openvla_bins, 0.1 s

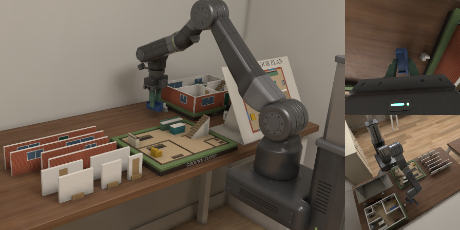R -75 -49 1872, -6 93 35, 57 -26 78, 29. Base. Camera 1460, 6 -94 -35

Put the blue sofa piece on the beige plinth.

129 130 109 129 113 123 45 128 128 128
